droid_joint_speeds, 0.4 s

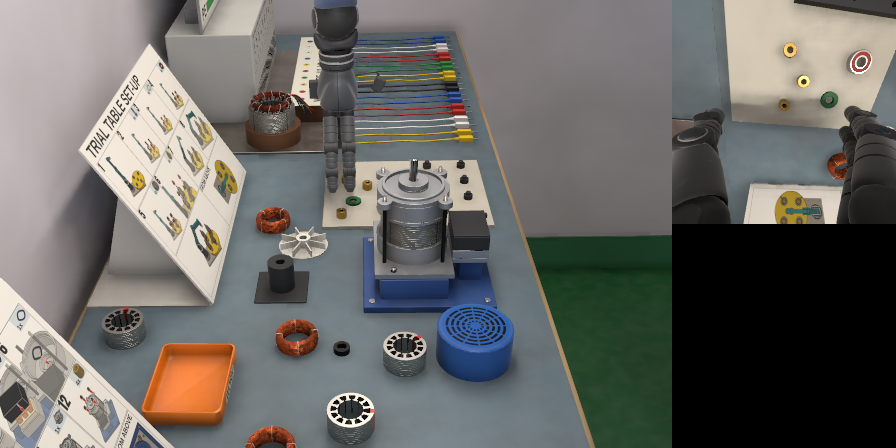R joints 106 43 -119 80 -74 17 13, 876 -420 58, -2 3 -100, -39 92 4, 152, tips 0 -91 177, 15 90 178, -15 90 178. Torso joints 662. Base. Camera 383 782 727, 33 -78 -53, -93 -37 -3

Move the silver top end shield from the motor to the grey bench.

[0.15, 0.02, -0.03, 0.22, -0.03, 0.02, 0.18, 0.17, 0.000, 0.037, 0.000, 0.000, -0.042, 0.000, 0.000, -0.042, 0.000, 0.005, 0.000, 0.000, 0.000]
